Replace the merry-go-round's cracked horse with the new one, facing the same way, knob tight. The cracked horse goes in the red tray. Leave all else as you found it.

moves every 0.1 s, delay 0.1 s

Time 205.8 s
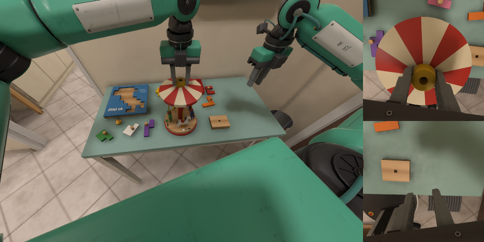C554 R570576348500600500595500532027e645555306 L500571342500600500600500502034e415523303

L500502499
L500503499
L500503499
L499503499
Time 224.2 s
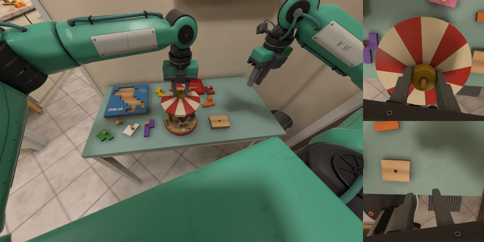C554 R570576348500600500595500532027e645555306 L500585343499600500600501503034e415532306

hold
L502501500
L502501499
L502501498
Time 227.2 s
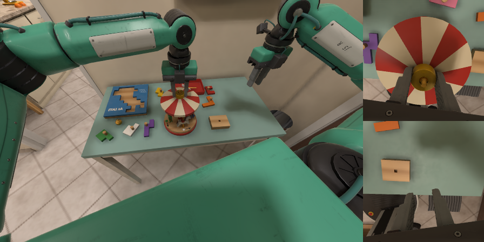C554 R570576348500600500595500532027e645555306 L499585342500600500600500502034e414532305

L499501499
hold
L498501500
L499501500
L500501501
L500501501
L500501501
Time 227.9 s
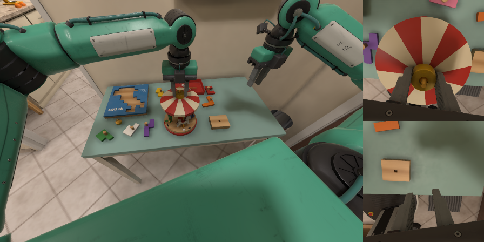C554 R570576348500600500595500532027e645555306 L499585343500600500600500502034e414532305

L501501502
L502501502
L503501501
hold
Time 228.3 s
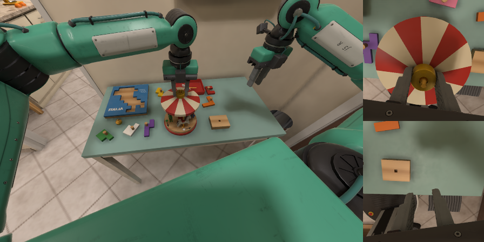C554 R570576348500600500595500532027e645555306 L500585343499600499600501502034e415532306

hold
L502501500
L502501499
L501501498
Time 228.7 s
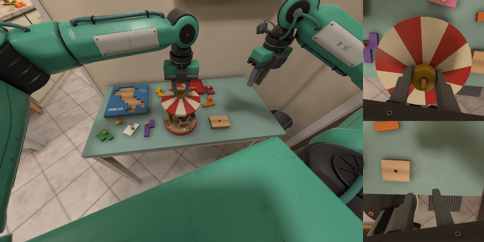C554 R570576348500600500595500532027e645555306 L500585343499600500600501503034e416532306

hold
L500501497
hold
L501500497500501499500
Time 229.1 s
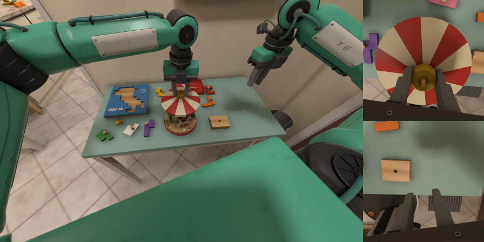C554 R570576348500600500595500532027e645555306 L500585342499600501600501503034e415532305

L501501497500502499500
L501501496
L501501497500499499500
L501501498499496500500
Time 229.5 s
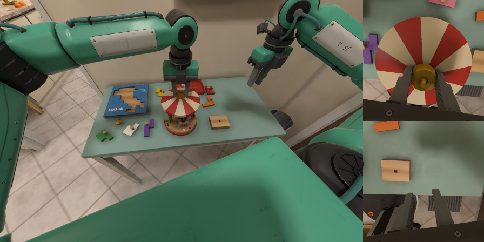C554 R570576348500600500595500532027e645555306 L500585342499600501600500502034e415532305

L500501498
L501501498500501499500
L501501497500504499500
L500501498
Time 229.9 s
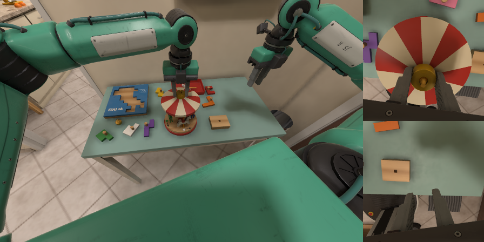C554 R570576348500600500595500532027e645555305 L500585342500600500600500502034e415532305

L500501498500500500500
L501501497500497500500
L501501497500497500500
L501501498500500500500
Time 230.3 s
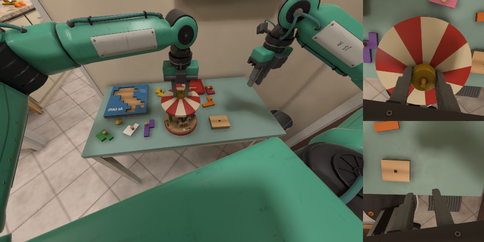C554 R570576348500600500595500532027e645555306 L500585342499600501600501504034e415532305

L501501498500503500500
L501501498500503500500
L500501497
L500501496500498500500
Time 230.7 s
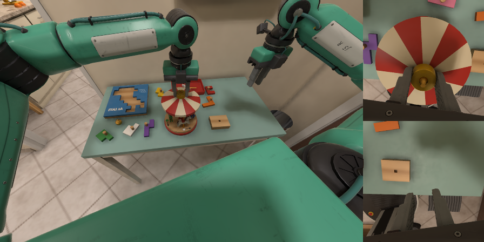C554 R570576348500600500595500532027e645555306 L500585342500600501600500501034e415532305

L499501496500497500500
hold
L500501499499502500500
hold
